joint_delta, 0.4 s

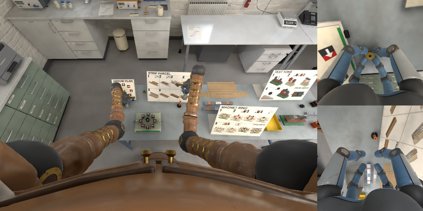R joints -41 18 51 96 -14 -107 32, 627 -237 236, 0 0 -100, 71 -71 0, 46, tips 0 -32 179, 32 0 179, 0 33 179, -32 0 179. L joints -9 22 28 55 -10 -74 25, 659 320 19, 0 0 -100, -77 -64 0, 25, tips 0 22 178, 22 0 178, 0 -23 178, -23 0 178. Torso joints 741. Base. Head 0 63. Camera 101 1 1105, 45 0 -89, 0 -100 0

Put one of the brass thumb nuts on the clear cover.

Ri500500500m500500499r500500500 L493493499532505475501485t500492496i489500494m500511494r511500494 B500500500
